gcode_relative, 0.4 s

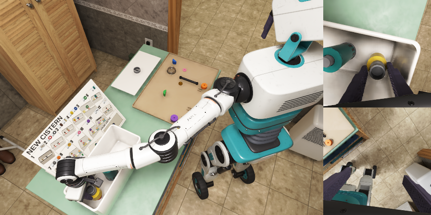R 336 -191 1179, 0 0 -100, 0 -100 0, 128. L -65 819 944, 0 0 -100, -92 40 0, 48. Base. Camera -344 604 1849, 53 -16 -83, -30 -96 0

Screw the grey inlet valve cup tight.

T2 G91 G1 X0.0 Y0.0 Z0.0 A0.0 B0.0 C0.0 S7.6
